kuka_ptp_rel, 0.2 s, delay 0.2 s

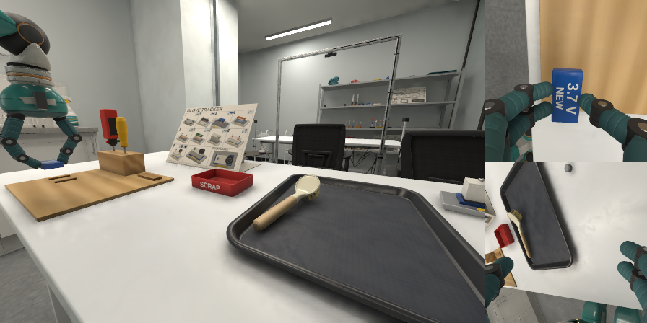R joints 156 116 -118 124 -53 60 -40, 436 -257 960, 23 60 -77, -27 -72 -64, 109, tips 0 -64 145, 12 63 146, -12 62 147. L joints 106 144 -96 110 -73 75 -11, 241 610 857, 0 0 -100, 100 6 0, 26, tips 0 22 145, 12 -21 146, -12 -21 146. Torso joints 351. Base. Head 34 12. Camera 168 53 927, 81 55 -20, 56 -83 0

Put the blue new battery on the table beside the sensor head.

R: PTP_REL {A1 -0.08, A2 -0.16, A3 -0.15, A4 -0.26, A5 0.14, A6 -0.08, A7 -0.26}
R: GRIP(109.8)
L: PTP_REL {A1 -0.03, A2 -0.16, A3 0.10, A4 0.03, A5 -0.04, A6 0.06, A7 0.20}
L: GRIP(11.2)
SET_base({forward 2.0, left -1.0, turn_left -0.93})
